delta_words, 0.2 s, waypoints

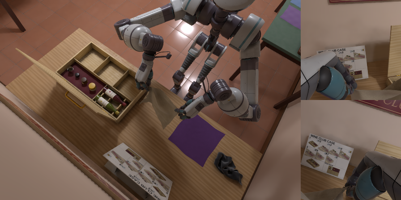R 58 975 503, 19 96 -18, -64 -1 -77, 0, tips 20 51 153, 30 64 155, 6 61 152. L 241 1004 382, -42 88 22, 51 3 86, 0, tips 18 -58 151, 31 -64 155, 4 -59 153. Base. Camera 2197, 7 91 40, 100 -8 0

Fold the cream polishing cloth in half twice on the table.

R down 11 away 9 tipaway 2 ccw 2 tipleft 1t506537482i499472487m501492495 L right 5 down 1 away 1 tipnear 2 cw 3 tipright 4t508470485i497529487m503510495 B500500500
